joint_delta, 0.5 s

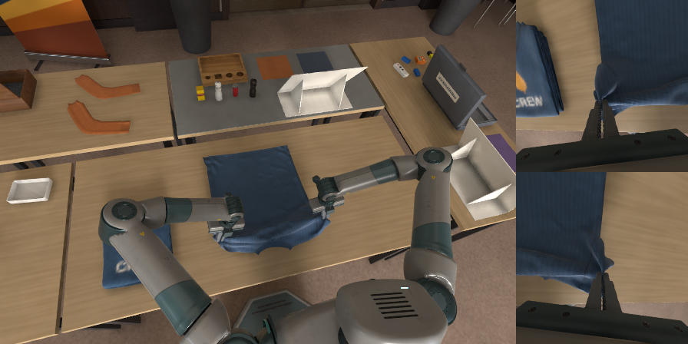R joints 94 38 -118 123 -100 80 -94, 463 -236 139, -6 -22 -97, 1 -97 22, 4. L joints 97 36 -122 123 -99 77 -93, 463 228 139, -5 23 -97, -2 -97 -22, 5. Torso joints 787. Base. Camera 129 231 1253, 47 -18 -86, -24 -97 7

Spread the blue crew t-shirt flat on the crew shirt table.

R444433486411484465493497 L437436498410488477491495 T496
